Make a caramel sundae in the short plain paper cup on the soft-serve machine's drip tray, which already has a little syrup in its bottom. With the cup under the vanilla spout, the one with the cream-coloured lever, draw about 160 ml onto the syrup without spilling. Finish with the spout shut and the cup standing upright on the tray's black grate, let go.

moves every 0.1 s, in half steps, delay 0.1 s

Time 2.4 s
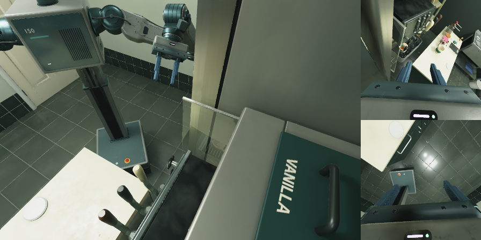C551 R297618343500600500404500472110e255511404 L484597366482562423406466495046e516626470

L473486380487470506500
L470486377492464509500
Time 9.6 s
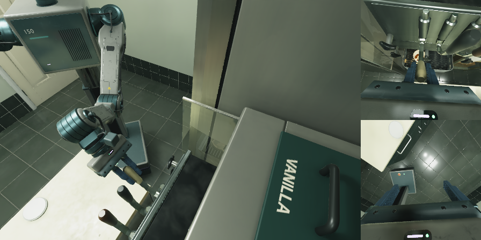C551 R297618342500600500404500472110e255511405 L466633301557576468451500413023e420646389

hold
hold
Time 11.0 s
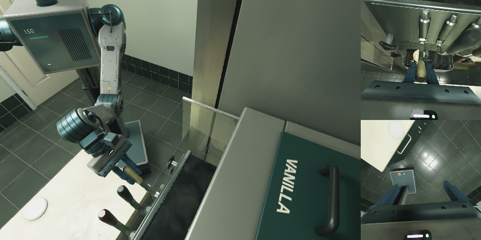C551 R297618342500600500404500472110e255511405 L466633301557576468451500413023e420646389

hold
hold
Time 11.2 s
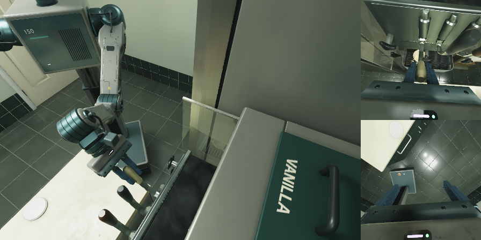C551 R297618342500600500404500472110e255511405 L466633301557576468451500413023e420646389

hold
hold
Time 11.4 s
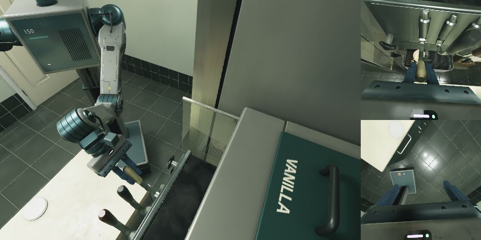C551 R297618342500600500404500472110e255511405 L466633301557576468451500413023e420646389

hold
hold
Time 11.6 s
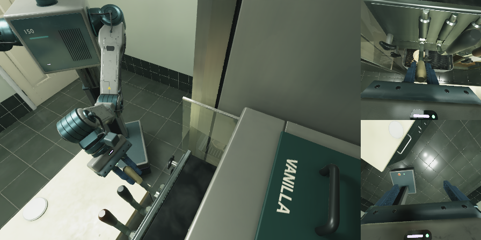C551 R297618342500600500404500472110e255511405 L466633301557576468451500413023e420646389

hold
hold
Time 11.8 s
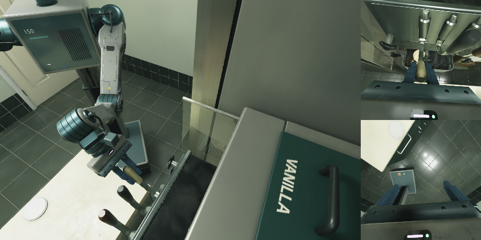C551 R297618342500600500404500472110e255511405 L466633301557576468451500413023e420646389

hold
hold
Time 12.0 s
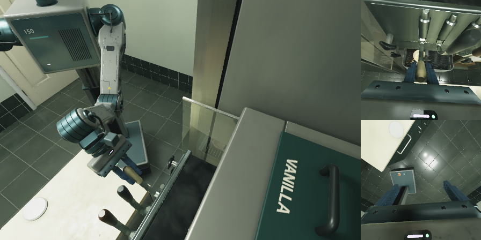C551 R297618342500600500404500472110e255511405 L466633301557576468451500413023e420646389

hold
hold
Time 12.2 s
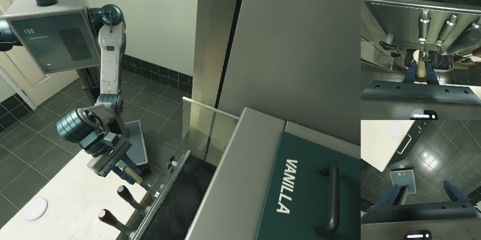C551 R297618342500600500404500472110e255511405 L466633301557576468451500413023e420646389

hold
hold
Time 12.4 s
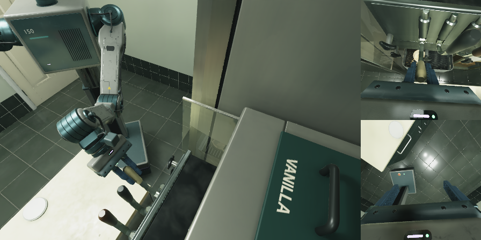C551 R297618342500600500404500472110e255511405 L466633301557576468451500413023e420646389

hold
hold
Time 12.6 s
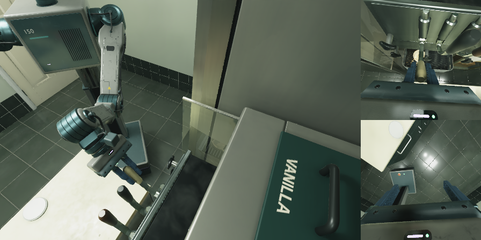C551 R297618342500600500404500472110e255511405 L466633301557576468451500413023e420646389

hold
hold
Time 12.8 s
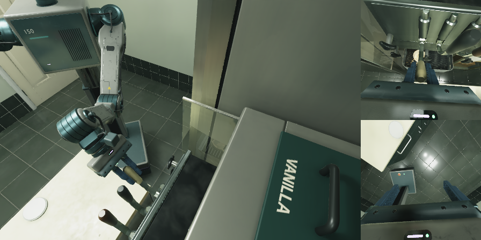C551 R297618342500600500404500472110e255511405 L466633301557576468451500413023e420646389

hold
hold
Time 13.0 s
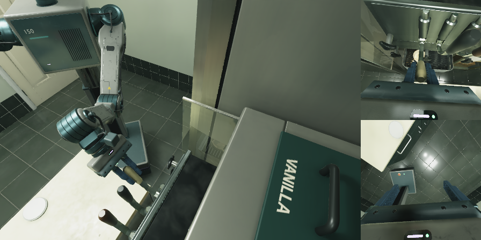C551 R297618342500600500404500472110e255511405 L466633301557576468451500413023e420646389

hold
hold
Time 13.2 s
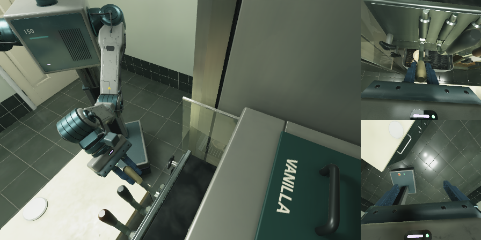C551 R297618342500600500404500472110e255511405 L466633301557576468451500413023e420646389

hold
L497500505
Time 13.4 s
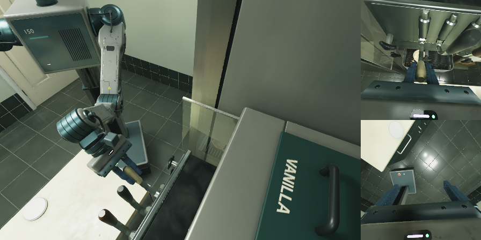C551 R297618342500600500404500472110e255511405 L466633301557576468451500413023e420646389

L504484502500500500500
L513466497499500498500
